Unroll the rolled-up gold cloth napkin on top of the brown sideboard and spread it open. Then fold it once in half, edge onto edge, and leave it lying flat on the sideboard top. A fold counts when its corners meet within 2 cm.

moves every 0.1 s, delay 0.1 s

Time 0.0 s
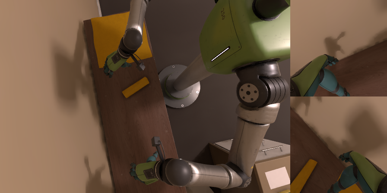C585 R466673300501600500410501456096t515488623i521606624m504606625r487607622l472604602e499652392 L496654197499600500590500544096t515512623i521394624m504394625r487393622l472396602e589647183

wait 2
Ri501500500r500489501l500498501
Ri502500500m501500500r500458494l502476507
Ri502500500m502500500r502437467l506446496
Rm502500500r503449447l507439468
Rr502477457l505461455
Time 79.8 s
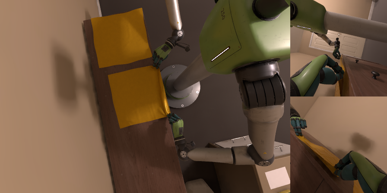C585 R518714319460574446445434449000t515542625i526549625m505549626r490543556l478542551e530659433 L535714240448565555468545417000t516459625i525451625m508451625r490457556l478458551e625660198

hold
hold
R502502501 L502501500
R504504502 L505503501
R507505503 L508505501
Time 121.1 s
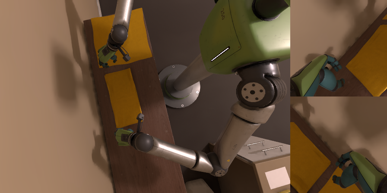C585 R452689319500600500411500454035t515522624i523572625m506572625r490540566l478539559e496622411 L473689221500600499600500495035t515478624i524428625m507428625r490460566l479461560e574655189

R517484524t500498500i500502500m500502500e512487526 L525483490t500503500i500498500m500498500
R520483526t500494500i500506500m500506500e514488529 L528482489t500507500i500494500m500494500
R520483526t500498500i500502500m500501500 L528482490t500502500i500499500m500498500
R519482526t500493500i500507500m500507500 L527482489501500500500t500507500i500493500m500492500e529463484
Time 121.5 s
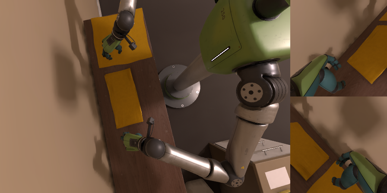C585 R459682329500600500411500454045t515517624i523577625m506577625r490540566l478539559e502617423 L484682217500600499600500496046t515484624i524423625m507423625r490460566l479461560e586645182

R519482526t500498500i500502500m500501500 L528482489t500502500i500498500m500498500
R519483526t500494500i500506500m500506500 L527482489t500507500i500494500m500494500
R518483525500499499500t500498500i500502500m500502500 L526483490500501500500t500502500i500498500m500499500
R516486521t500493500i500507500m500507500 L522485492t500507500i500493500m500493500
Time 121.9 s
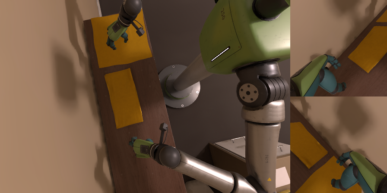C585 R468674341500600500411500454055t514512624i523582625m506582625r490540566l478539559e512614435 L496674212500600500600500495057t515489624i524417625m507417625r490460566l479461560e599621176

R511490514t501489500i500510500m500511500 L515490495t500510500i500489500m500489500
R504495507t501484500i500514500m500515500 L507495497t500515500i500485500m500485500
R501499502t500483499i500516500m500517500 Lt500517499i500484500m500483500
Rt500486499m500514500 Lt501514498i500488499m500486500
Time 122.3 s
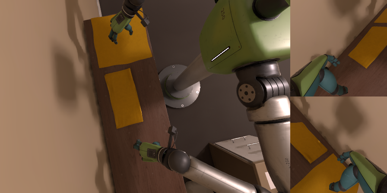C585 R471671345500600500411500453087t515495624i524598626m506598626r490540566l478539559e516613439 L500671210500600500600500495088t515504624i524401625m507402626r490460566l479461560e601605176

Ri500507499 Li500493499
Ri500503499
Lt500501500
hold
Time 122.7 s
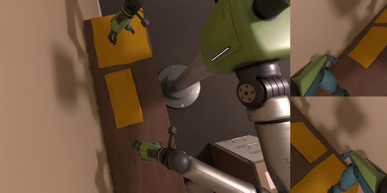C585 R471672345500600500411500453096t515488623i524605624m506606626r490540566l478539559e516613439 L500672210500600500600500495096t515512623i524395624m507393625r490460566l479461560e601605176

hold
hold
hold
hold
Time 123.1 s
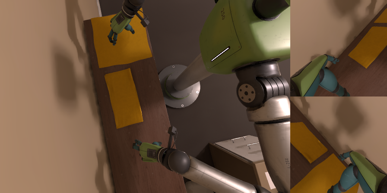C585 R471672345500600500411500453096t515488623i524606624m506606626r490540566l478539559e516613439 L500672210500600500600500495096t515512623i524395624m507393625r490460566l479461560e601605176

hold
hold
hold
hold
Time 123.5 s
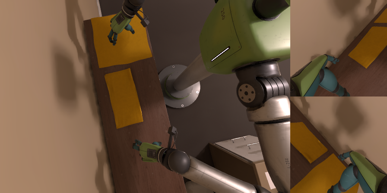C585 R471672345500600500411500453096t515488623i524606624m506606626r490540566l478539559e516613439 L500672210500600500600500495096t515512623i524395624m507393625r490460566l479461560e601605176

hold
hold
hold
hold
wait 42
done
